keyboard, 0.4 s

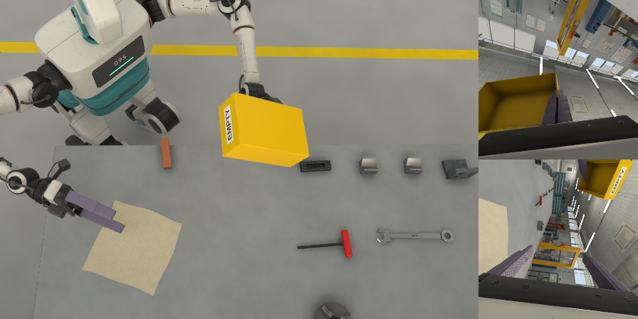R -220 1097 281, 92 0 -38, 0 -100 0, 128. L 221 999 472, 33 -48 -81, 88 47 8, 3. Camera 1306, 8 92 38, 100 -8 0

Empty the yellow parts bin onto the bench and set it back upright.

L> d14 r2 s3 i1 e1 l16 x3
